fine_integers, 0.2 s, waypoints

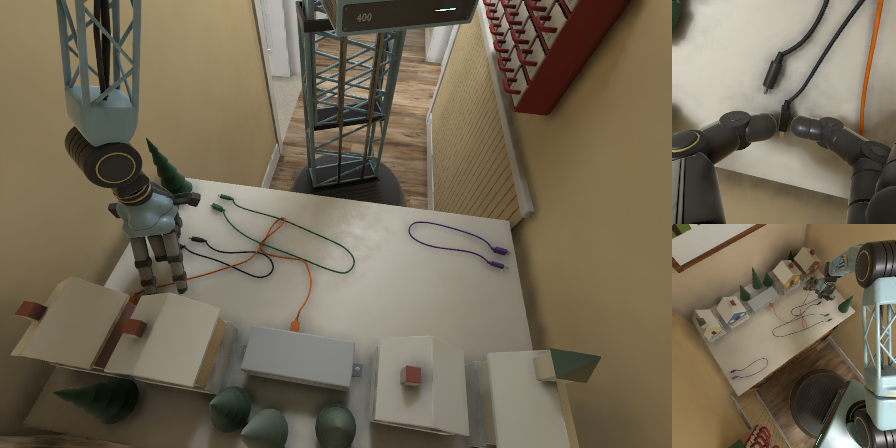R 483 -581 30, 1 0 -100, 100 -8 1, 12, tips 0 -19 158, 30 125 157, 0 16 160, -30 125 157. Base. Camera 923 -321 676, -52 15 -84, 24 97 2
48293,-58060,3042,23050,21329,113,1232,0,-1917,15762,3034,12473,15701,0,1645,16022,-3034,12486,15664,0,0,0

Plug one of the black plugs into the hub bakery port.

48024,-58014,3118,23328,21026,115,435,0,-1417,15762,3034,12452,15733,0,1145,16022,-3034,12414,15696,8,-2,1
